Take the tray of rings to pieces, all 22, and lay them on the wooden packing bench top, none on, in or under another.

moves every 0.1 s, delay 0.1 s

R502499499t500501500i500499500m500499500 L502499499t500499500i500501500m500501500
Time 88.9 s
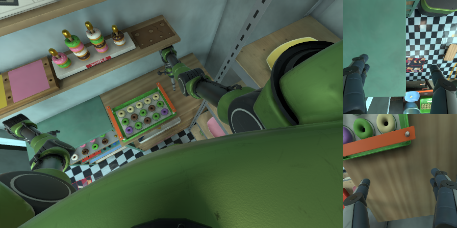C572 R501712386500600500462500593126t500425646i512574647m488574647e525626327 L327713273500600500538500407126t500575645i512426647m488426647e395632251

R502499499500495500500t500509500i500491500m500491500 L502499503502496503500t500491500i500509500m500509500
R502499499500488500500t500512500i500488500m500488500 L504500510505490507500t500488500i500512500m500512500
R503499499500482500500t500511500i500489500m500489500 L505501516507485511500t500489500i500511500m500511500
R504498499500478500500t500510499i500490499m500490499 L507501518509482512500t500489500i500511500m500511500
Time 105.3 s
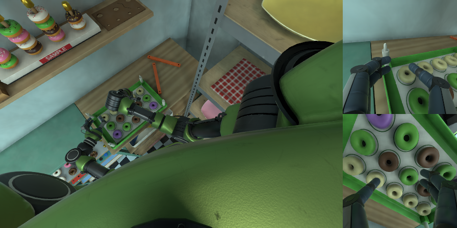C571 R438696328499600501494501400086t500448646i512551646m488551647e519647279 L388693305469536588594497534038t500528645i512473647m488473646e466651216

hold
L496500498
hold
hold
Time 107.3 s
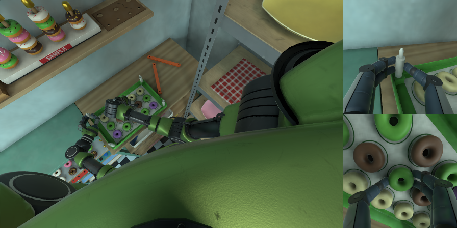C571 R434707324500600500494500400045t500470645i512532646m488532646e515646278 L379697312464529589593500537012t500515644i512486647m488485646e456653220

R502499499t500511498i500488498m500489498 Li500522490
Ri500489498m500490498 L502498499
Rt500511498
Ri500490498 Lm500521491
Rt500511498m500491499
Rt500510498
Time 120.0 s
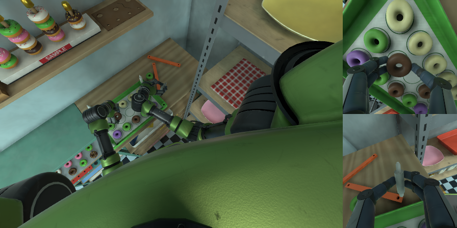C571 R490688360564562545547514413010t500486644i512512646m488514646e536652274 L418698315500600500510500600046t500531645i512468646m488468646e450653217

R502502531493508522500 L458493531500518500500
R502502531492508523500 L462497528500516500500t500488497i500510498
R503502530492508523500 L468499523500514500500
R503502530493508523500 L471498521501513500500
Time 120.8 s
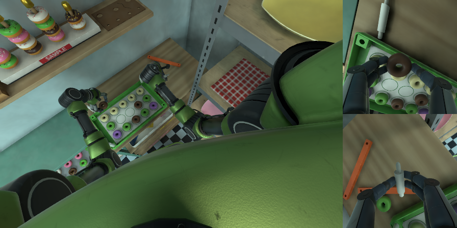C571 R490691380530593522521515404010t500486644i512512646m488514646e533650285 L395695331500600500542500591046t500531645i512468646m488468646e436651242

R504504536493509523500 L477504517500511500500
R504504539493509522500 L481508514501509500500
R504505543493509522500 L486515510501506500500
R504508546493508523500 L491521507
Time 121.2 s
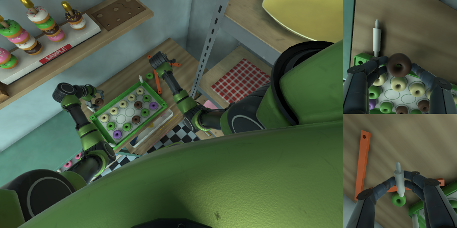C572 R490693392507599511508510401010t500486644i512512646m488514646e533648293 L387697337500600500553500585046t500531645i512468646m488468646e429647251

R504520543493508523500 L495523503500501501500
R504531536493508522500 L498522501
R503536523495506516500 L500518499
R502533511 L501513499
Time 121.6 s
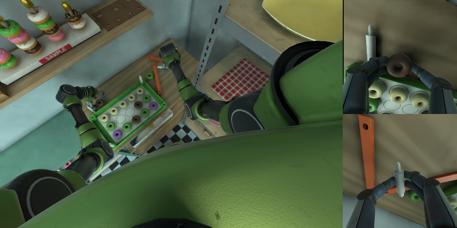C572 R491700405483598502497502400010t500486644i512512646m488514646e533643305 L385705338500600500554500584046t500531645i512468646m488468646e427646253

R501522502 L501508499
Rt500524488m500478489
hold
R501501498
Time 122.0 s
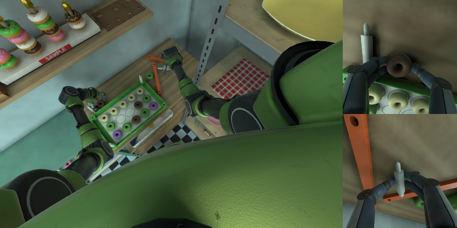C572 R491707407478597501495500400010t500486644i512512646m488514646e533641308 L385708338500600500554500584046t500531645i512468646m488468646e426646253

hold
hold
Rt500513495i500488495m500489495 Lt500494499i500505500m500505500
R500498499t500501500i500499500m500499500 L500498499t500499500i500501500m500501500
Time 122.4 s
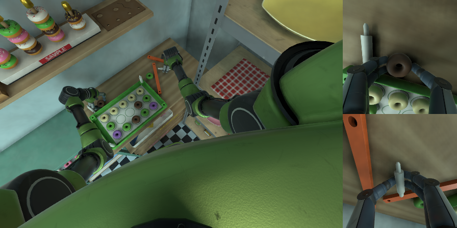C572 R491707407478598502495500400010t500486644i512512646m488514646e533641308 L385708338499600500554500584046t500531645i512468646m488468646e426646253

R500496500t500499500i500501500m500501500 L500496499t500502500i500499500m500499500
R500493500t500498500i500503500m500502500 L500495499t500503500i500498500m500498500
R501479499t500497500i500503500m500503500 L501493499t500504500i500496500m500496500
R501464498t500492500i500510500m500508500 L501491499t500509500i500492500m500492500
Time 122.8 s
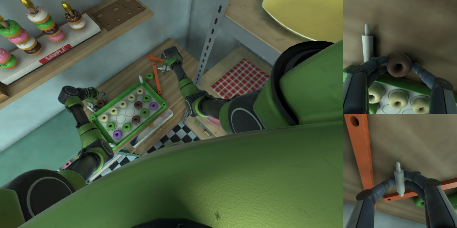C572 R491706407478598502495501400016t500483645i512515647m488516646e533641308 L385707338499600500554500584051t500534645i512466647m488466646e426646253

R498452496501499498500t500489500i500511500m500510500 L501488499t500516500i500484500m500484500
R494449494502497495500t500493500m500508500 L501486499t500515500i500486500
R488460489504494489500m500504500 L501484498i500490500m500490500
R483474486505491484500 L502484498t500505500
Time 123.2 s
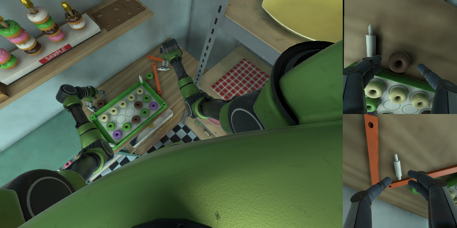C572 R490692406481598503497502400035t500473645i512525647m488525647e533642307 L385703338499600500554500584080t500549645i512452647m488452647e426646253

R480487483506489481500 L505483496
R479492482507488480500 L508484495
R479495481508488480500 L509488495500498500500
R480495480509488480500 L508492496500496500500
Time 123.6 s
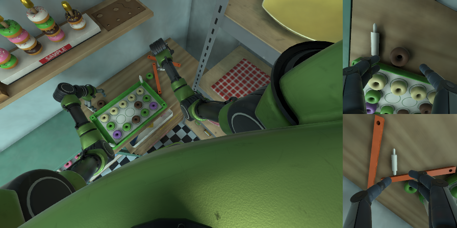C572 R484687401501600509510509401035t500473645i512526647m488526647e529642304 L387698337499600500554500584085t500552645i512450647m488449647e428647252

R480496480509488480500 L507495496500494499500
R480496481509487481500 L507496496500493499500
R480496481510487481500 L508497495500493500500
R480496481510487481500 L509498495500493500500
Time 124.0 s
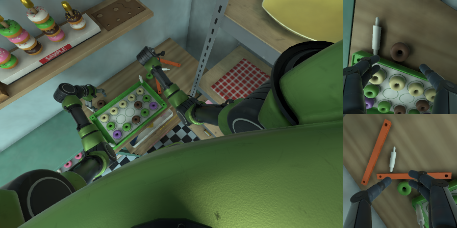C572 R477686395521595521527515405035t500473645i512526647m488526647e524643299 L389697336500600500549500587085t500552645i512450647m488449647e429648250

R481496481510487482500 L510498494500493500500
R481496481510486482500 L511499493500493500500
R482497481511486482500 L511499493500493500500
R482497481511486482500 L512499493500493500500
